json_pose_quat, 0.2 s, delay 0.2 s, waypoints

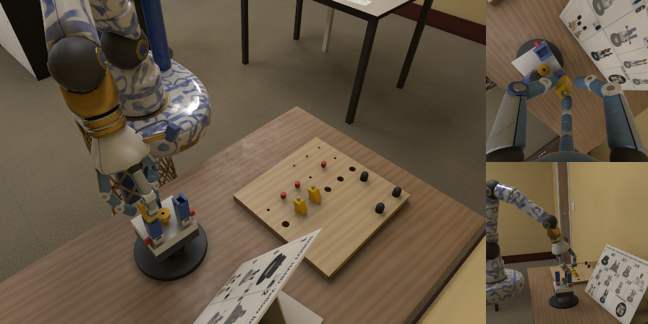R 458 -197 206, 32 1 -95, 47 -87 15, 32, tips 0 -25 146, 20 11 146, -22 12 147. Base. Camera 873 -322 704, -54 45 -71, 66 75 -2
{"arm": {"position": [0.458, -0.197, 0.206], "rotation": [0.037, 0.955, 0.250, 0.158], "gripper": 0.032, "thumb": [0.000, -0.025, 0.146], "index": [0.020, 0.011, 0.146], "middle": [-0.022, 0.012, 0.147]}, "base": [0.000, 0.000, 0.000]}

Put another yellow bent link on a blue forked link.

{"arm": {"position": [0.458, -0.197, 0.214], "rotation": [0.037, 0.956, 0.245, 0.156], "gripper": 0.034, "thumb": [0.000, -0.026, 0.146], "index": [0.022, 0.012, 0.147]}}
